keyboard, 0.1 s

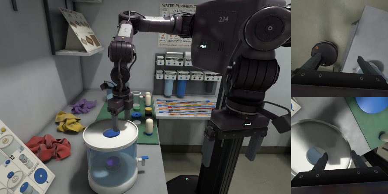R -85 352 589, 0 100 0, 46 0 89, 69. L 210 274 319, 0 100 1, -98 0 -19, 110. Base. Camera 1322, 1 36 93, 100 -3 0

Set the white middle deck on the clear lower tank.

R> z14
